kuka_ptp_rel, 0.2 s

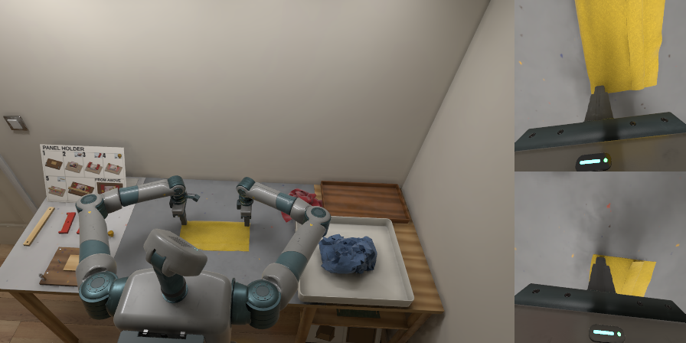R joints 78 32 -86 96 -100 89 -28, 625 -153 22, -1 0 -100, -100 -2 1, 0. L joints 80 33 -90 98 -99 86 -22, 615 153 22, -1 0 -100, -100 -4 1, 0. Torso joints 660. Base. Camera -354 -232 1349, 71 2 -70, 5 -100 2

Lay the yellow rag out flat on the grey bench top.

R: PTP_REL {A1 0.23, A2 0.46, A3 0.12, A4 1.46, A5 0.26, A6 0.43, A7 0.96}
R: GRIP(40.0)
L: PTP_REL {A1 0.18, A2 0.53, A3 0.25, A4 1.37, A5 0.02, A6 0.00, A7 0.80}
L: GRIP(40.0)
